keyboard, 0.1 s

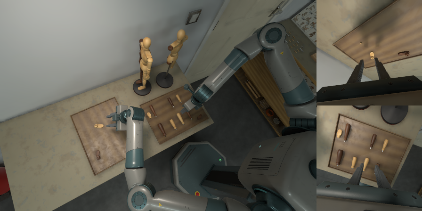R 302 904 323, -4 100 1, 78 2 62, 43. L -156 917 233, -58 81 7, 7 14 -99, 42. Base. Camera 1028, 13 93 35, 99 -14 0

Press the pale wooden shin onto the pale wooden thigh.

R> a3 f11 s2 e2 L> a8 f8 s1 k1 j1
